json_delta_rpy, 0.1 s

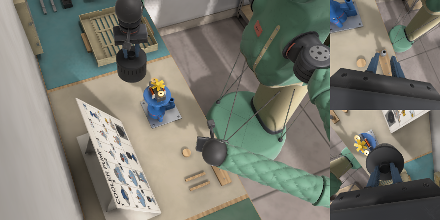R 766 50 322, 0 0 -100, 98 -17 0, 29. L 558 366 95, -28 -55 -79, -89 46 0, 32. Base. Camera 987 877 1306, -22 -49 -85, -94 34 5

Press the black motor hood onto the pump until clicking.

{"right": {"position": {"x": -16.8, "y": 15.4, "z": 6.1}, "grip": 0.16}, "left": {"position": {"x": 0.2, "y": 0.5, "z": -0.3}}}
